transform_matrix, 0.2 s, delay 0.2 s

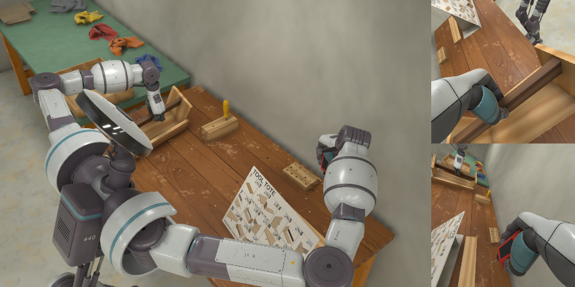R 747 -278 421, 3 2 -100, 57 82 3, 32, tips -1 31 149, 30 77 153, 8 89 155. L 582 622 205, 7 51 -86, -2 86 51, 13, tips 20 -42 153, 24 -76 153, 5 -75 154. Base. Camera -249 -894 1500, 47 58 -66, 77 -64 -1
right matrix: -0.819 0.573 0.027 0.747 0.574 0.819 0.023 -0.278 -0.009 0.034 -0.999 0.421; gripper: 0.032; thumb: -0.001 0.031 0.149; index: 0.030 0.077 0.153; middle: 0.008 0.089 0.155
left matrix: -0.998 -0.022 0.066 0.582 0.015 0.858 0.514 0.622 -0.068 0.514 -0.855 0.205; gripper: 0.013; thumb: 0.020 -0.042 0.153; index: 0.024 -0.076 0.153; middle: 0.005 -0.075 0.154
base: 0.000 0.000 0.000

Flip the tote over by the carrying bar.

right matrix: -0.819 0.573 0.030 0.747 0.574 0.819 0.022 -0.278 -0.012 0.035 -0.999 0.424; gripper: 0.017; thumb: 0.017 0.075 0.135; index: 0.030 0.056 0.144; middle: 0.007 0.068 0.147
left matrix: -0.997 -0.021 0.075 0.578 0.031 0.777 0.628 0.592 -0.072 0.629 -0.774 0.197; gripper: 0.000; thumb: 0.025 -0.089 0.128; index: 0.029 -0.047 0.141; middle: 0.006 -0.061 0.148
